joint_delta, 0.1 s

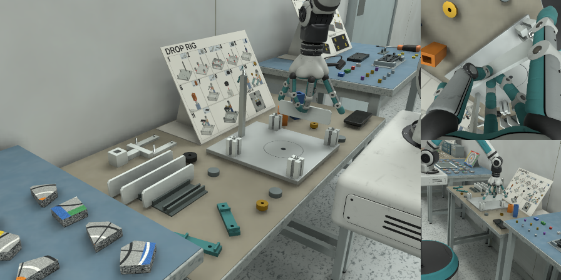R joints 40 27 110 2 44 -131, 445 -312 110, 1 3 -100, 1 100 3, 2, tips 0 -8 146, 97 -32 142, 6 8 148, -5 7 147, -89 -29 145. Torso joints 626. Base. Camera 36 642 471, 56 -71 -42, -79 -62 0

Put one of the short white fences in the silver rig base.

R508507495522502476508t501522484i503499498m488486489r514479482l500500500 B500500500
